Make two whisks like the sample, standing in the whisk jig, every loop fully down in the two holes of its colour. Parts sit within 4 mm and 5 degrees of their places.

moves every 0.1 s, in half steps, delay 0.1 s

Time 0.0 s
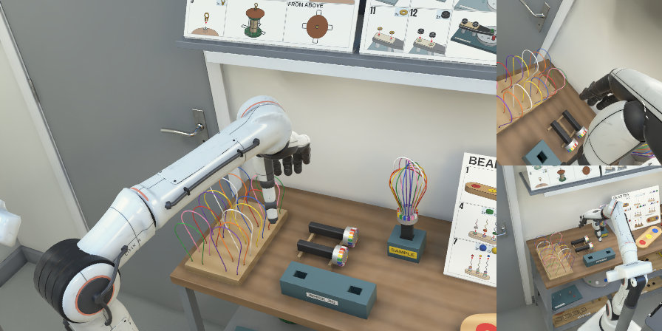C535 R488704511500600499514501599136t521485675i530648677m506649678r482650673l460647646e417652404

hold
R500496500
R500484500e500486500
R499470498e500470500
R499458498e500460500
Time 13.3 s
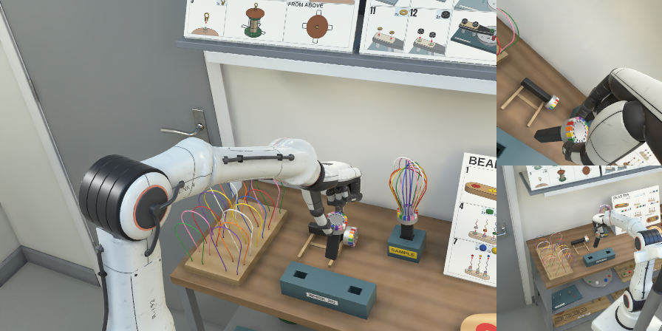C535 R519730510516598493546499589026t522534677i521599678m509564589r486561580l469559572e442620407

R528508443491500489500
R524510452
R519510462
R513506471
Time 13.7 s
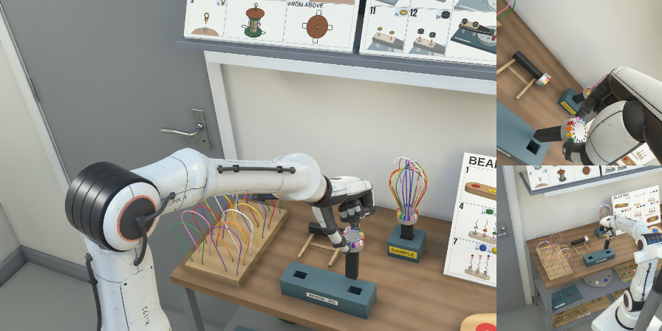C535 R525731496524596488546500589026t522534677i521599678m509564589r486561580l469559572e440619403

R507502481
R504502488
R503500493
hold
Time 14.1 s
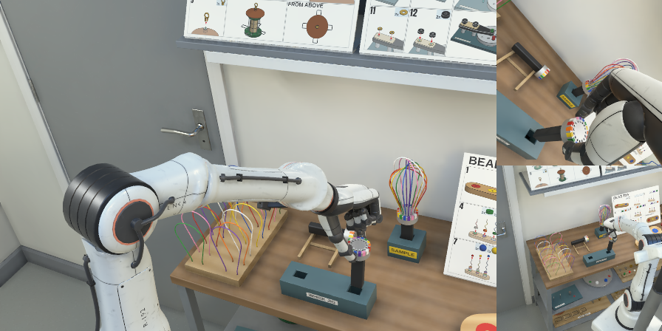C535 R528733492525596487546500589026t522534677i521599678m509564589r486561580l469559572e439619402

hold
Rt500512497
hold
hold
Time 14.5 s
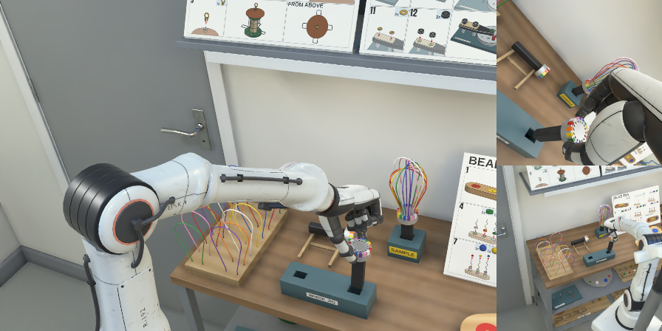C535 R528733492525596487546500589026t522534677i521599678m509564589r486561580l469559572e440619402

hold
hold
hold
R499500498
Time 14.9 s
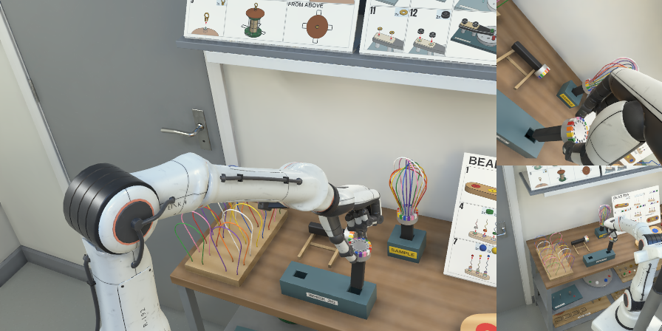C535 R528733492525596487546500589026t521534676i521599678m509564589r486561580l469559572e440619402

R497502499
R496502500
R494502501
R493502500
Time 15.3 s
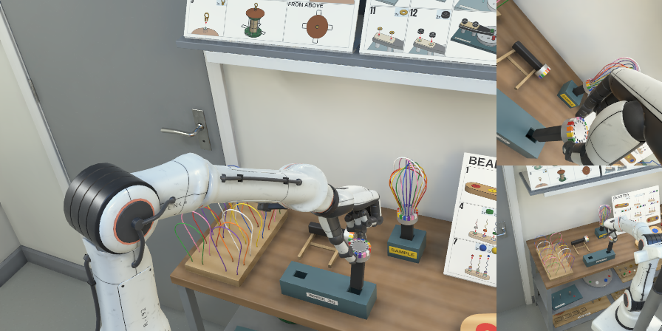C535 R527733492525596487546500589026t521534676i521599678m509564589r486561580l469559572e440619402

R493502500
R494500501
R494502501
R497504499
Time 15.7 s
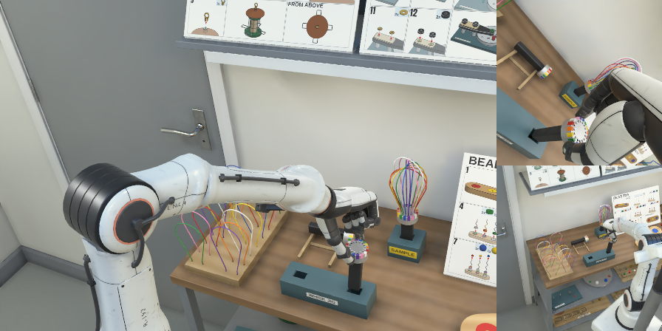C535 R526734492525596487546500589026t521534676i521599678m509564589r486561580l469559572e439619402

R499504498
R499502498
R499502498
R499502498
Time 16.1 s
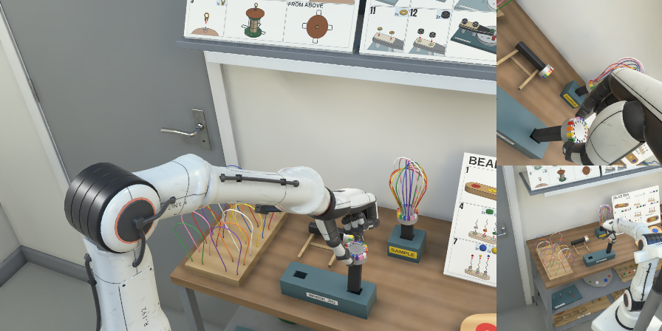C535 R526735492525596487546500589026t521534676i521599678m509564589r486561580l469559572e440619402

R502502499
R502500499
R501500497
R501500497
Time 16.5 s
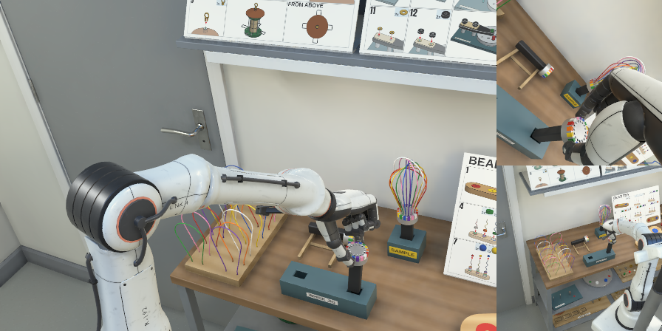C535 R526736492525596487546500589026t521534676i521599678m509564589r486561580l469559572e440619403

R501502497
R500502500
R499502498
R497502499
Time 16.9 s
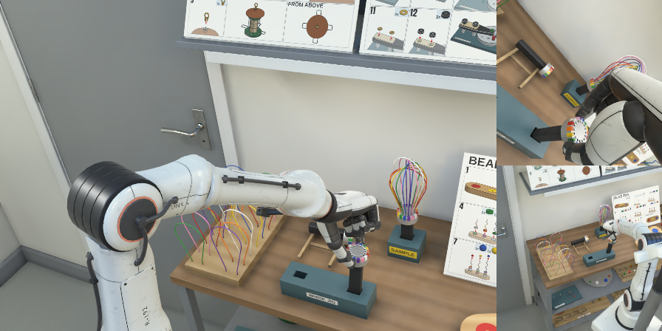C535 R527737492524596487546500589026t521534676i521599678m509564589r486561580l469559572e441619403

R493504500
R491506501
R491506501
R494506501
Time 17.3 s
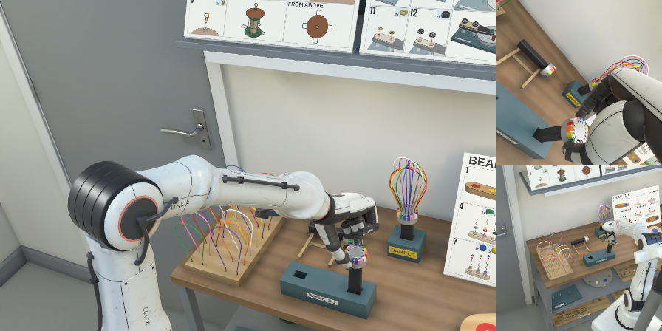C535 R525738492525596487546500589026t522534676i521599678m509564589r486561580l469559572e441619403

R494506501
R494506501
R496508500
R497510499
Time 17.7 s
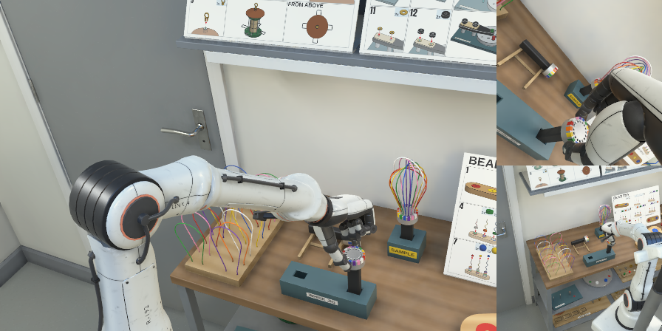C535 R524740493525596487546500589026t521534676i521599678m509564589r486561580l469559572e441619404

R497510499
R499508498
R499508498
R499508498
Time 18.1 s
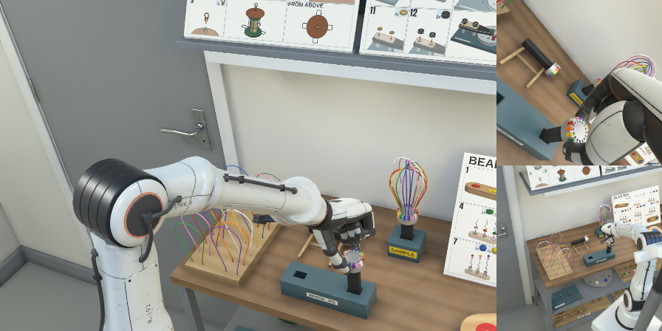C535 R524743493525596487546500589026t521534676i521599678m509564589r486561580l469559572e442620405

R499508498
R499508498
R500508500
R498510501
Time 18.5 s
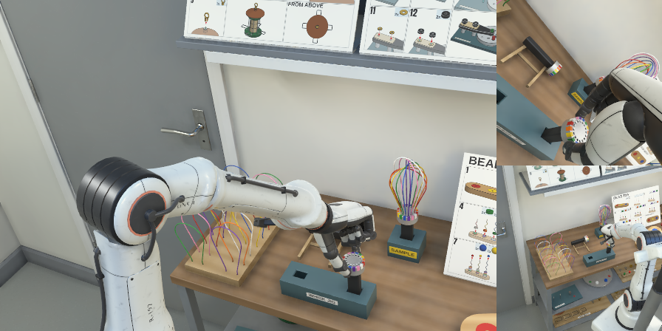C535 R524745493525596487546500589026t522534676i521599678m509564589r486561580l469559572e443620406

R497508499
R499508498
R499508498
R499508498
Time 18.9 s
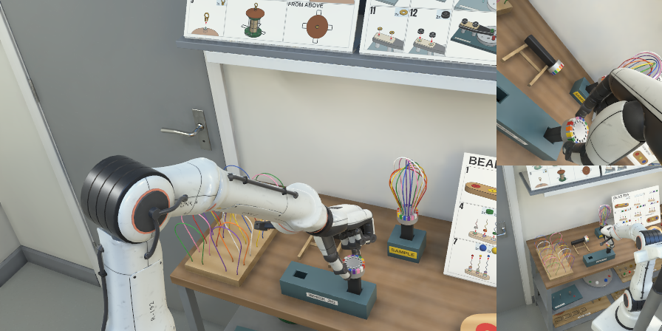C535 R524747493525596487546500589026t521534676i521599678m509564589r486561580l469559572e444620407

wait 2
R499502498t501509499i502489498
Rt500504499i500495499
Rt500499500i500501500
hold
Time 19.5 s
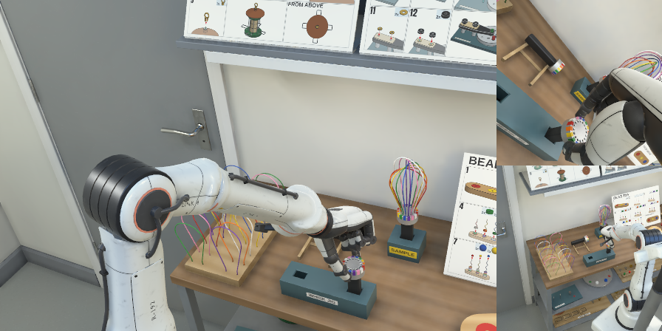C535 R524748493525596487546500589026t521534676i522599678m509564589r486561580l469559572e444620408

Rt500499500i500502500
Rt500498500i500502500
Rt500495500i500505500m500500501r500500501l500500501
Rt500495500i500505500m500499507r500498506l500500504
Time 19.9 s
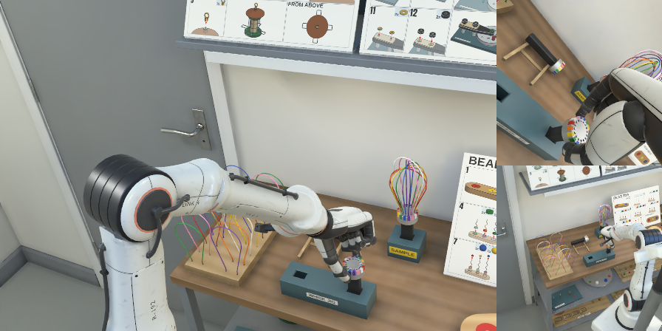C535 R524748493525596487546500589030t521532676i521602678m509564589r486561580l469559572e444620408

Ri500503500m500499508r500498505l500498504
Rm500500509r500498509l501497508
Rm499500508l501498505
R497484499m499499507r500499507l500501504
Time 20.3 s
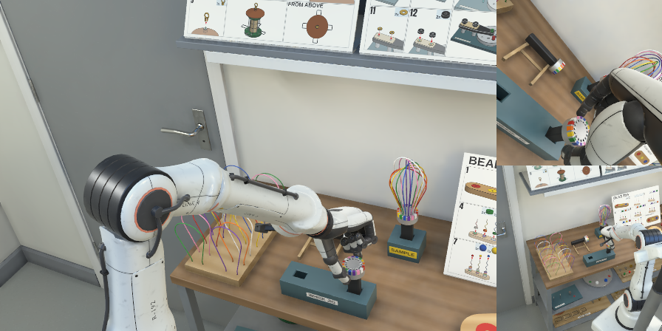C535 R524748493525596487546500589036t521528676i521606678m509563598r486558586l469557578e445620408

R494468501m500500503r500500503l501500502
R494454509m500500502r500499502l501500502
R494450518
R500468538503500505500r500500501l500499502
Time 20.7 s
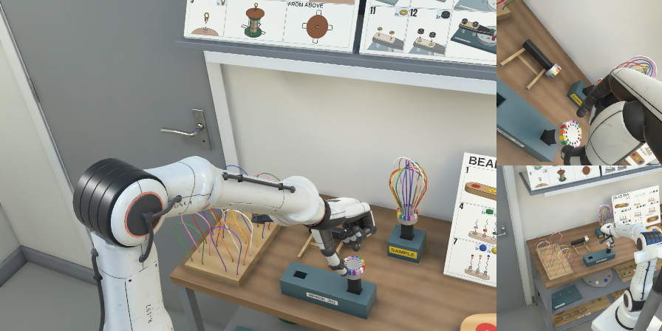C535 R523741494525596487546500589036t521527676i521607678m509562604r486557593l470556583e442620405

R508494559507500512500
R515512578509500518500
R518520585509500518500
R518522593511500517500
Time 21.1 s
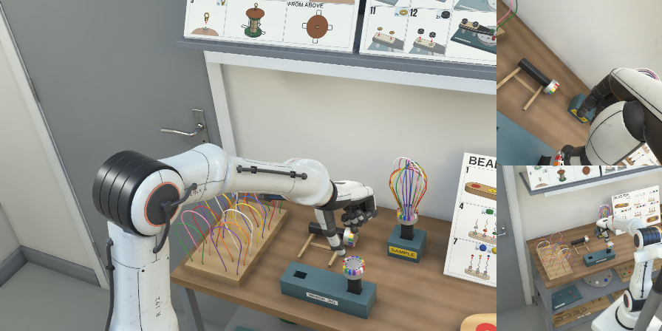C535 R524740506517598491546501589036t521527676i521607678m509562605r486557594l469556584e447621411

R516522594512500516500
R516520594512500516500
R517522591512500516500
R514526579512500516500
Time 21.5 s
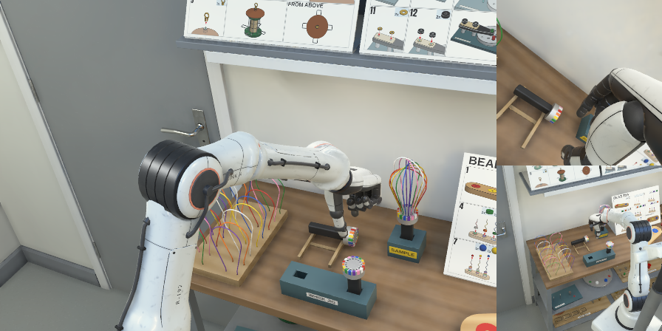C535 R527745526504600496546501589036t521527676i521607678m509562605r486557594l469556585e458628426

R511528564511500514500
R509536544510500508500
R506546529507502503500
R502546515
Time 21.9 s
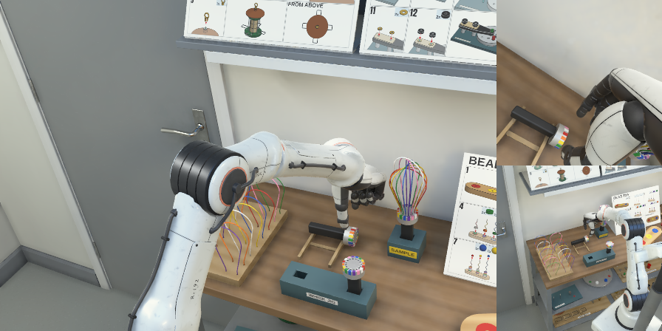C535 R530753542493600502545501589036t521527676i521607678m509562605r486557594l469556585e467636437

R499538506
R499522498
hold
R499498498
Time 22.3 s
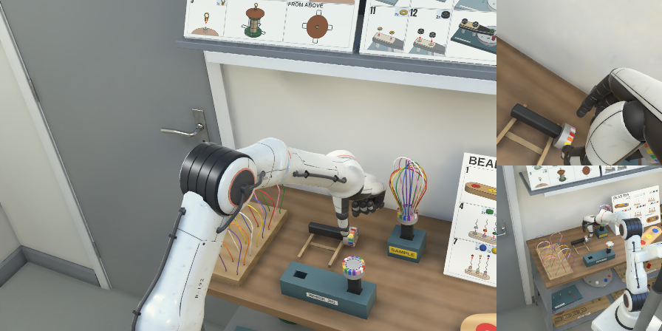C535 R530761544493600503546500589036t521527676i521607678m509562605r486557594l469556585e469640441

hold
hold
hold
R499512498500498500500
R500526500500496500500
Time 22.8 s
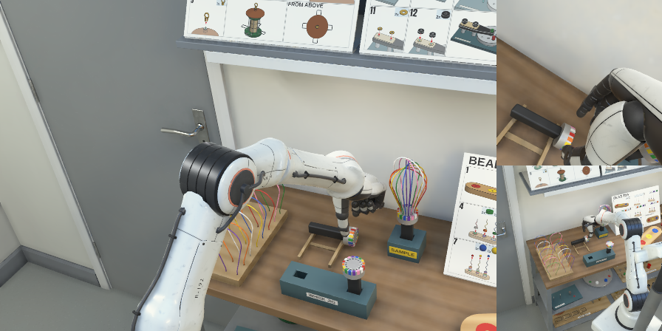C535 R530761544494600503546500589036t521527676i521607678m509562605r486557594l469556585e469640441

R500534500500496500500
R500530500
R499524498
R499524498
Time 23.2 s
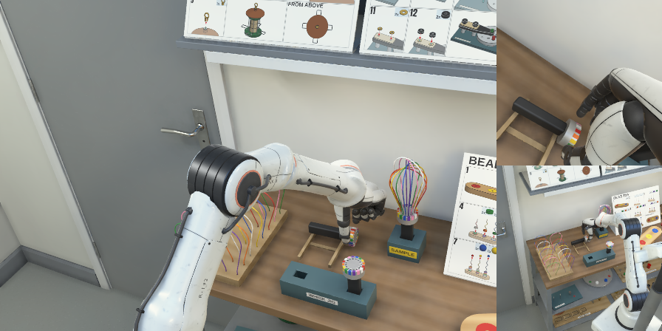C535 R530767544493600503544500590036t521527676i521607678m509562605r486557594l469556585e472643443

R499522498
R499518498
R499510498
R499502498
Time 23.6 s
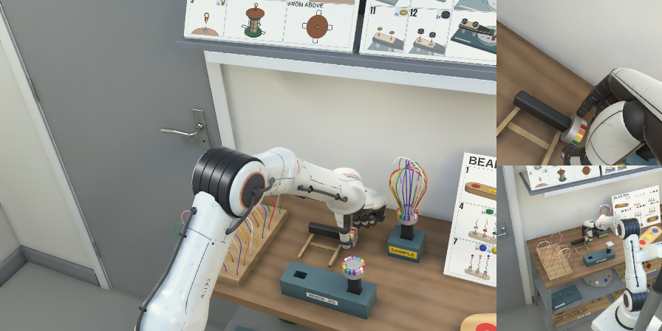C535 R530773544493600503544500590036t521527676i521607678m509562605r486557594l469556585e473645445

hold
hold
hold
Rt500502501i500496500
Rt500504501i500494500
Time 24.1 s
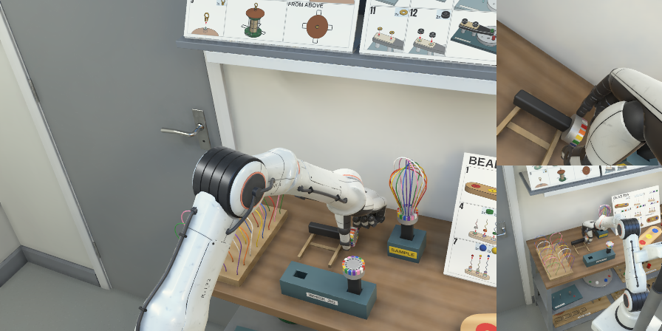C535 R530773544493600503544500590036t521527676i521607678m509562605r486557594l469556585e473645445

Rt500505500i500494500
Rt500506500i500494500
Rt500505500i500494500
Rt500502499i500497499
Rt500506498i500493498m500500498r500500498l501500498
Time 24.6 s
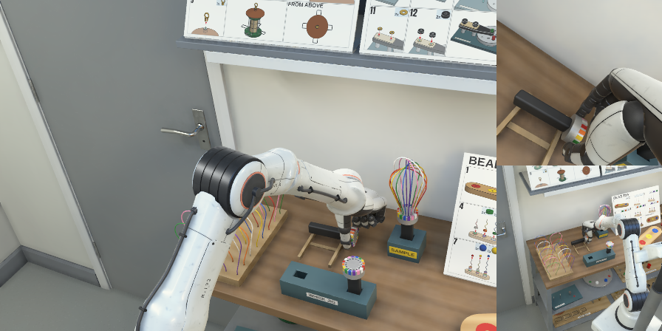C535 R530773544493600503544500590028t521532677i522600678m509562605r486557594l469556585e473645445

Rt501511497i501488497m500500495r500500496l501501496
Rt501513498i501487498r500500496
Rm500500495r500500496l501501496
Rm500500496r500500496l501501497
Rm500500496r500500496l501501497
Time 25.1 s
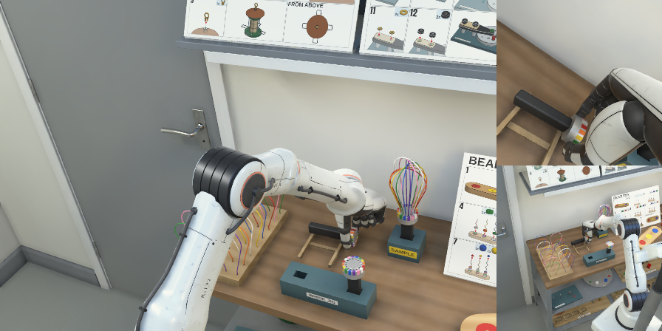C535 R530773544493600503544500590026t522533676i521599678m509562599r486557589l470557580e473645445

Rm500500496r500501496l500501497
R497494499m500500496r500501496l500501497
R494480501i502488497m500500496r499501496l500501497
R488464503m500501496r499501496l500501497
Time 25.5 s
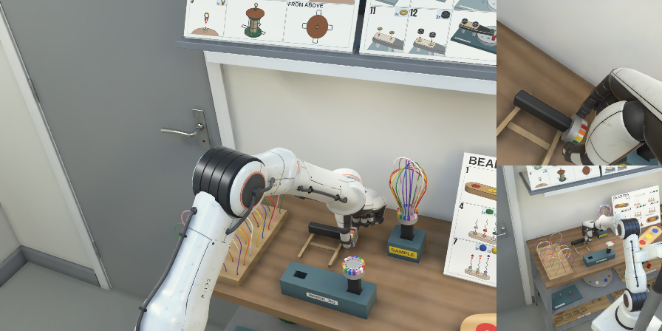C535 R530773544493600503544500590026t521533677i521599678m509562594r486558584l470558576e473645445

R483448506
R476440508m500502498r500502498l500501498
R468436513
R458438516
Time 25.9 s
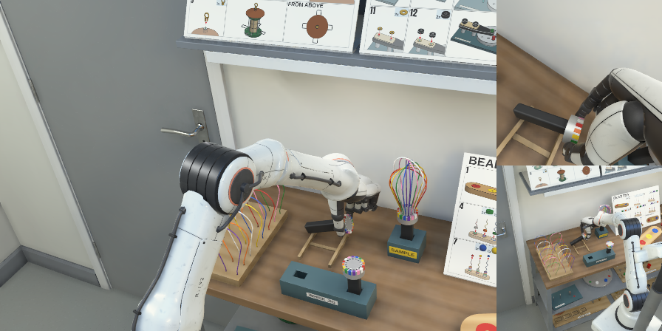C535 R527763546494600503544500590027t521532677i522598678m509563590r486559580l469559573e469641442

R452442521i501489498r499502499
R452446521
R466438514
R484428505
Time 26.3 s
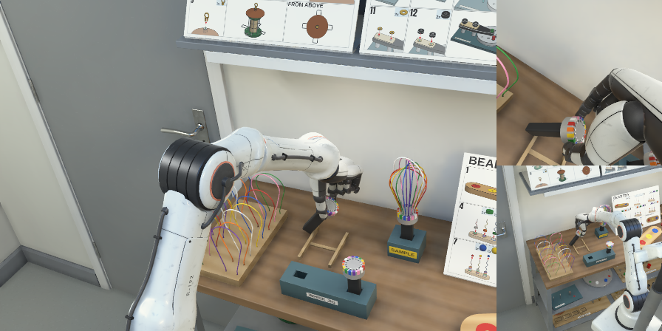C535 R516749550494600503544500590027t521533677i522598678m509564589r485561579l469560572e462636440

R494420499501498502500
R495424492500498500500
R486438473497500495500
R475454452493500488500
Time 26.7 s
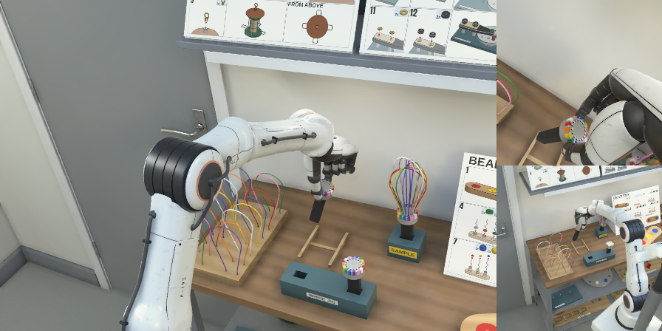C535 R515734550495600503544499590027t521533677i522599678m509564589r485561579l469560572e458631434

R462476427488500481500
R454492411488502477500
R451500406487502475500
R453500409485502476500
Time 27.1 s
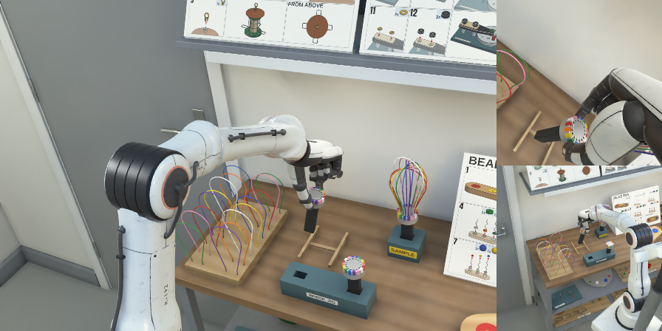C535 R508729536507600498545499590027t521533677i522599678m509564589r485561579l469560572e448624421

R456504419485500479500
R463508429487500482500
R470510441
R478510450
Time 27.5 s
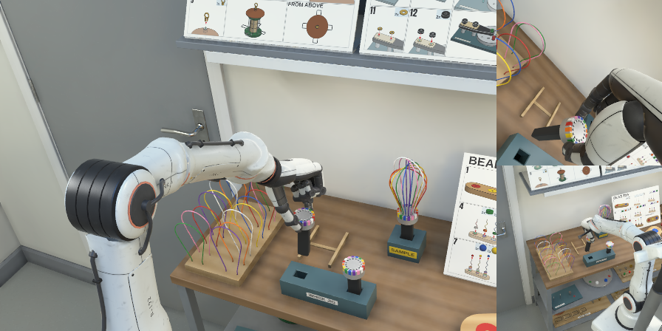C535 R499730516524596490545498589027t521533677i522599678m509564589r485561579l469560572e439620407

R482510459
R486510471
R491506482497500499500
R494504487
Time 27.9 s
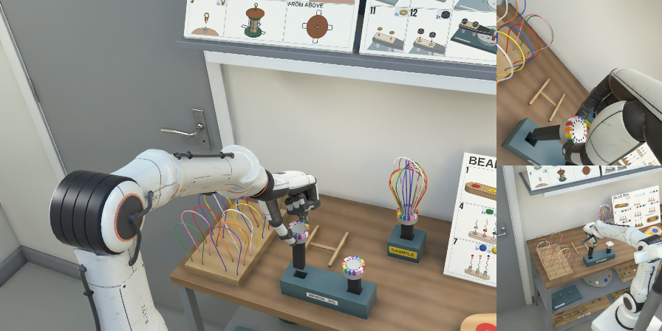C535 R496732509524596489545499589027t521533677i522599678m509564589r485561579l469560572e436619400

hold
hold
hold
hold
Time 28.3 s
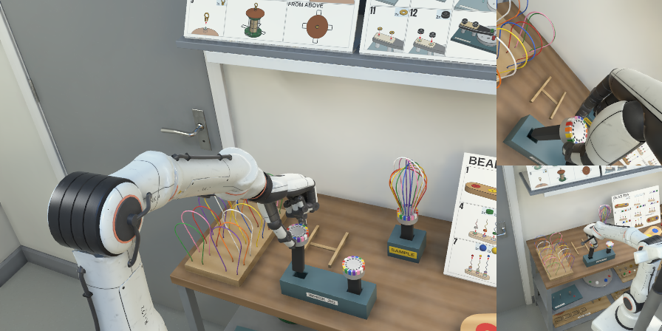C535 R496733508525596488545500589027t521533677i522599678m509564589r485561579l469560572e435619400

hold
hold
hold
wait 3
R499500498500502500500
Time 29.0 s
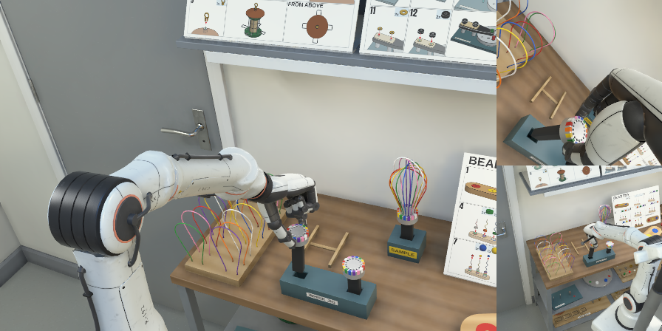C535 R496733508525596488545500589027t521533677i522599678m509564589r485561579l469560572e435619400

R502502499500504500500
R502502499500506500500
R500502500500508500500
R499502498500510500500
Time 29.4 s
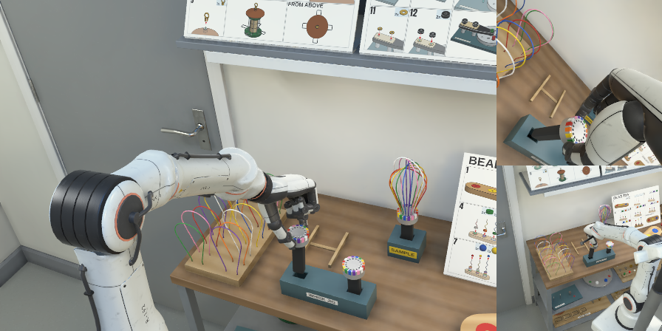C535 R496733508524596487548500588027t521533677i522599678m509564589r485561579l469560572e435619400

R499502498500510500500
R500502500500508500500
R502502499500506500500
R502502499500504500500
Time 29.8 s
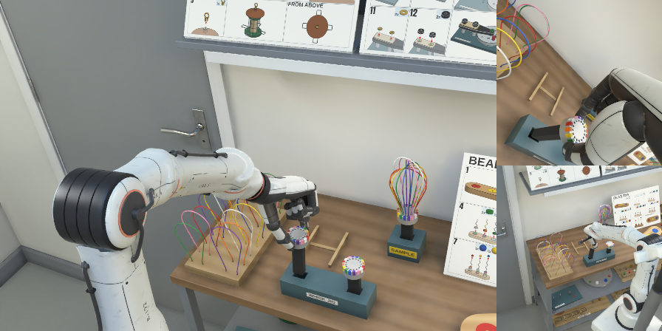C535 R496734507523596485554500584027t521533677i522599678m509564589r485561579l469560572e436619402

hold
R499502498
R499504498
R500504500
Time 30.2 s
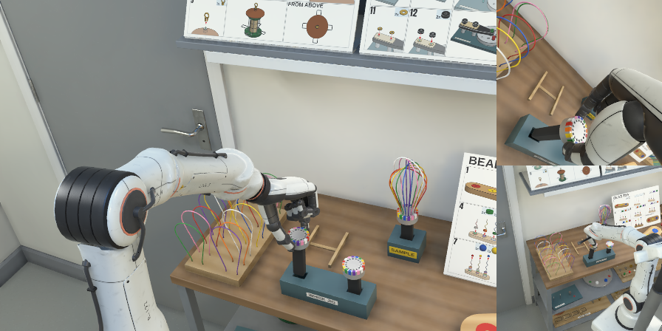C535 R496735507523596485555500583027t521533677i522599678m509564589r485561579l469560572e436619403

R502502499
R502502496
R502502496
R503500498
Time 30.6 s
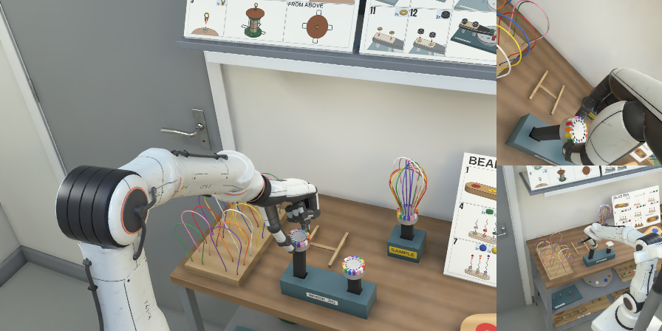C535 R496736507523596485555500583027t521533677i522599678m509564589r485561579l469560572e436619403

R502500499
R501502497
R499502498
R499502498
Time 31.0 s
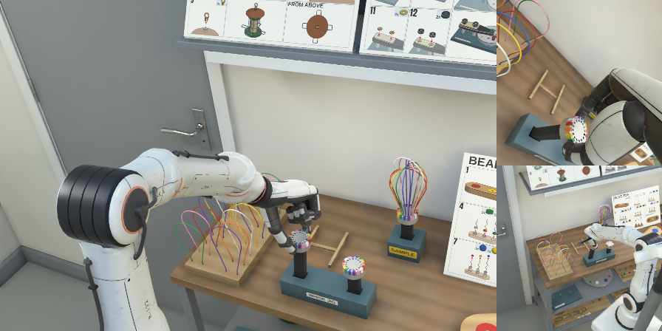C535 R497737507523596485555500583027t521533677i522599678m509564589r485561579l469560572e437619404

R498502501
R497504502
R493504504
R492504503
